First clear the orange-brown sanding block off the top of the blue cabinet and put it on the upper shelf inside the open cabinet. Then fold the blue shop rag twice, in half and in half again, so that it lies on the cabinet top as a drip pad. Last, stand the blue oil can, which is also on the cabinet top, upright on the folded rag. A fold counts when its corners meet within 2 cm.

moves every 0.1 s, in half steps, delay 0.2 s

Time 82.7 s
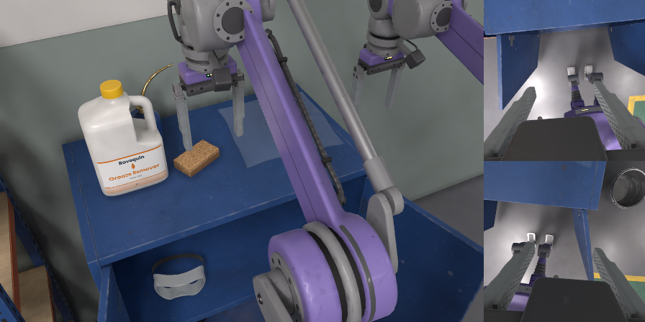C541 R565642453500600500592500540080e596589355 L485619402500600500592500540080e517588312

hold
L497506508502504500500
L493516521504508500500
L487530541506516503500
L481546560510524503500
L477558576514530504500
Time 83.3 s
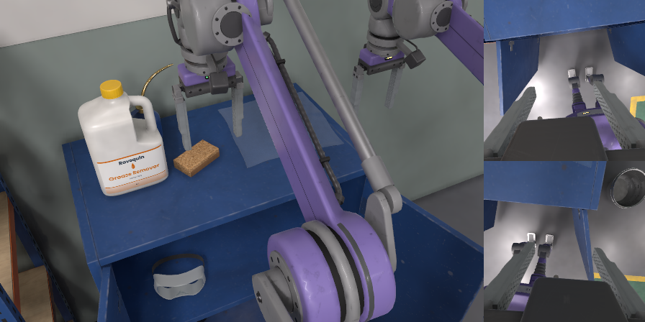C541 R566642453500600500592500540080e596589355 L483622406499600503594500534080e517588313

L476562582515532506500
L476562584515532506500
L476562586516532504500
L476564586516534504500
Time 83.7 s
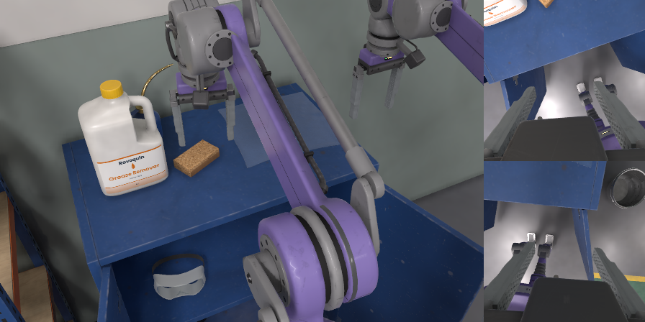C541 R566642453500600500592500540080e596589355 L478636424498599513599501511080e514590320

L476564584515534506500
L476562584515532506500
L476562584513532506500
L476562584513534506500
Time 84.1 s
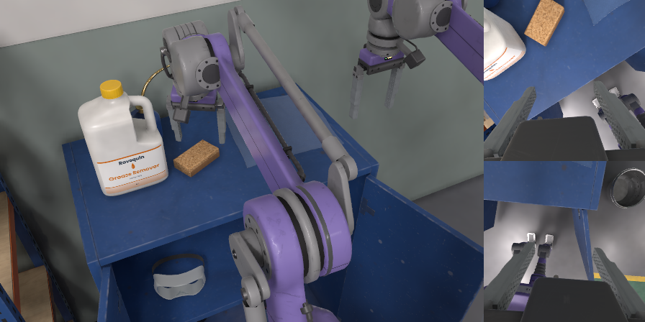C541 R566642453500600500592500540080e596589355 L473648440499597523599504489080e511592328

L478562584516534504500
L478562580516532504500
L481564576514528504500
L486566567510522503500
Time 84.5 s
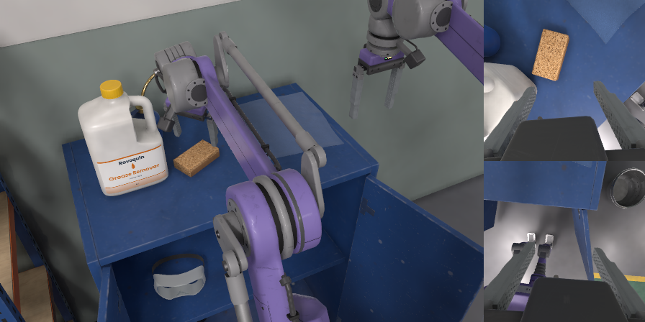C541 R566642453500600500592500540080e596589355 L468662459503594533593510464080e506599340

L494566554508514503500
L500554536
L502538520502502500500
L501522508
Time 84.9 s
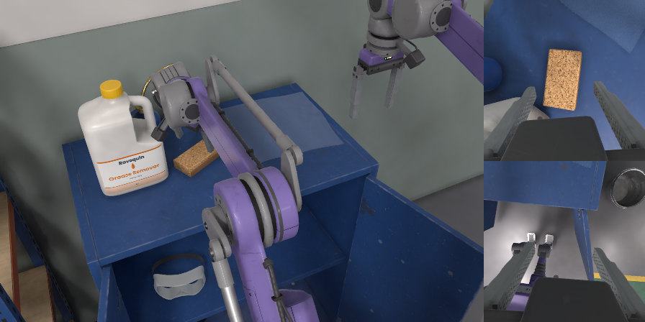C541 R565642453500600500592500540080e596589355 L466677472506592539587514452080e501608351

hold
L500502500
L500500500
hold
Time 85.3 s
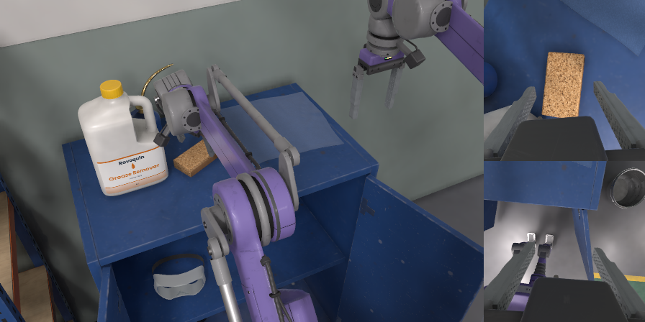C541 R566642453500600500592500540080e596589355 L466681474506592539586515452080e500610353

L500506504
L501516508
L503530512
L504542519500498500500
L504542519
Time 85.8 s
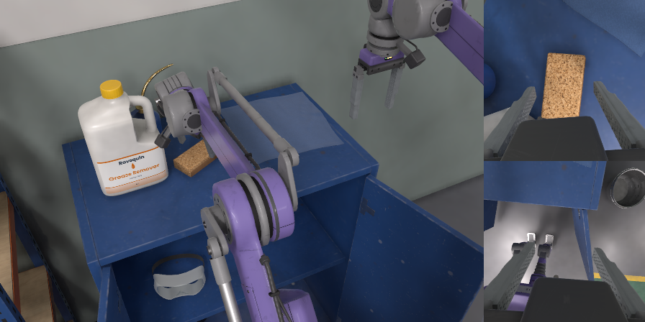C541 R566642453500600500592500540080e596589355 L466683475506592539586515452080e500611354

L504534515
L503522510
hold
hold
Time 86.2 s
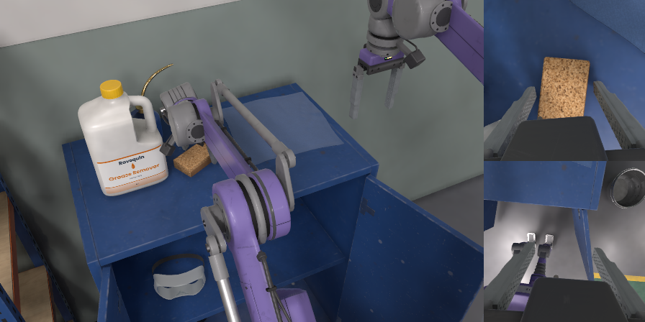C541 R566642453500600500592500540080e596589355 L467691479506592540587515453080e499615358

L500500500500500500470
hold
hold
hold
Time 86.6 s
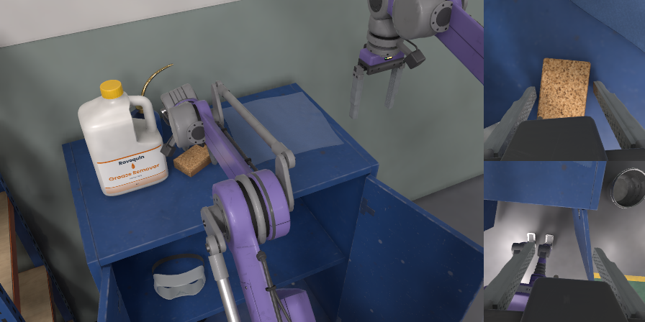C541 R566642453500600500592500540080e596589355 L467692479506592540587515453069e499616359

hold
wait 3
L502492498
L505484495
L510472485500498500490
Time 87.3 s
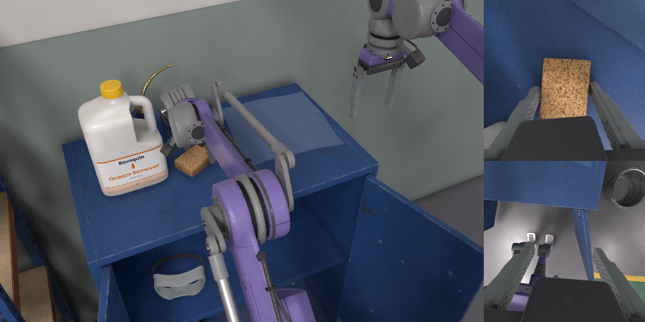C541 R566642453500600500592500540080e596589355 L467692479506592539587515453067e499616359

L517464474500498500490
L526466453500498500490
L534474434500496500500
L543488412500494500500
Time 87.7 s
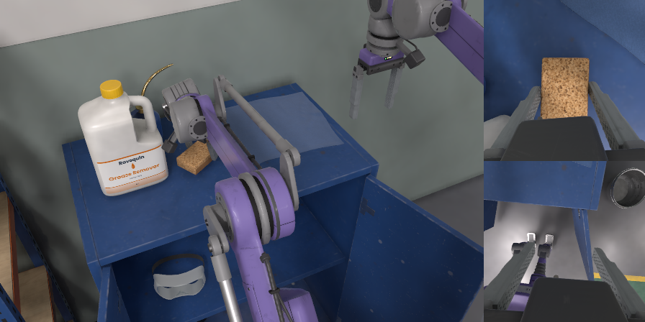C541 R565642453500600500592500540080e596589355 L469686476506592540587515453065e501611355

L548498399498492500500
L551502393498492500500
L551502393498492500500
L551504393498492500500
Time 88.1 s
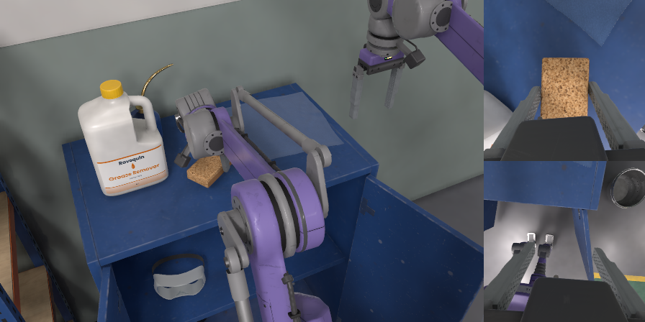C541 R566642453500600500592500540080e596589355 L478683458504591540589515458065e508598338

L551504393498492500500
L551506395500490500500
L550512401500490500500
L544534417498488500500
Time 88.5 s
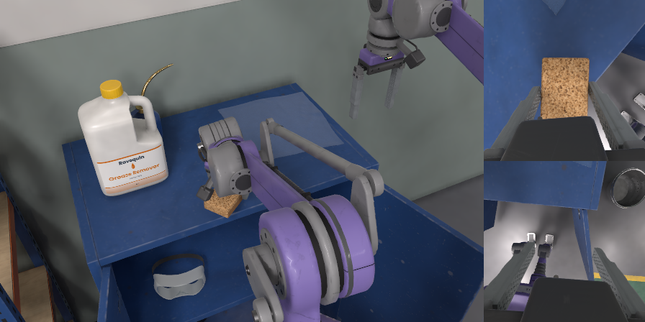C541 R566642453500600500592500540080e596589355 L489684434501592540592515463065e516589317

L538556438498486500500
L531580461498484500500
L524600481498480498500
L518612498500480498500
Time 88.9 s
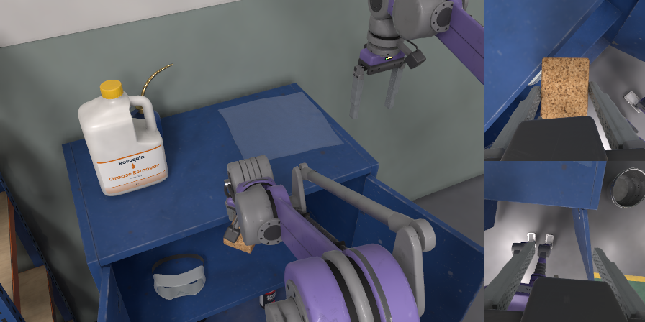C541 R566642453500600500592500540080e596589355 L499691416497592540595516472065e519586302

L513614510500480500500
L506616521498480500500
L500616530498480500500
L499616538498480500500
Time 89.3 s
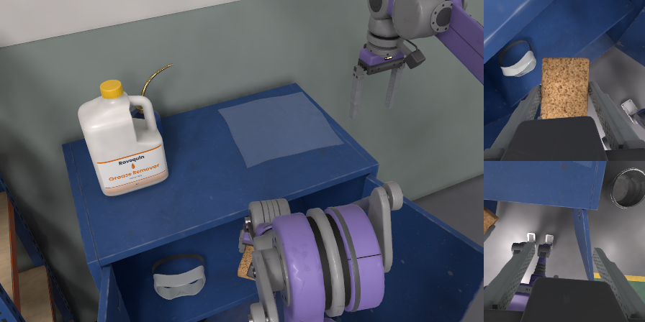C541 R566642453500600500592500540080e596589355 L503715414491591540598515487065e516589320

L499614540498482500500
L494608548498486500500
L491602557500490500500
L489596571500494500500
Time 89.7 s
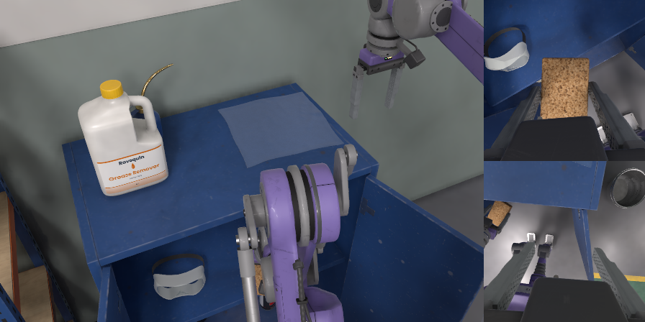C541 R566642453500600500592500540080e596589355 L503741422485592538599515502065e514604350

L487590579
L484588583
L484586583
L487580577
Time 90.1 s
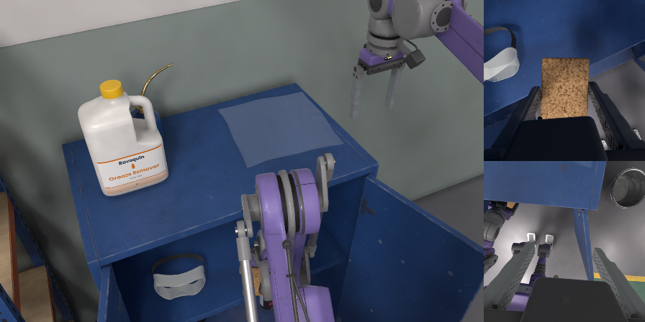C541 R566642453500600500592500540080e596589355 L500765439483592536599515507065e512630373

L488570569
L490550551
L494532532
L498514516
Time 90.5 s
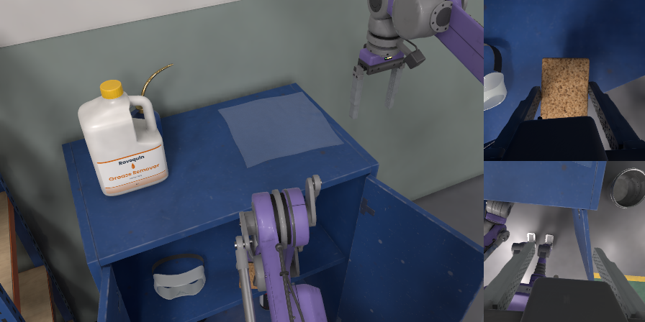C541 R566642453500600500592500540080e596589355 L498780454484592536599515507065e511645379

hold
hold
L500500498
L500502500
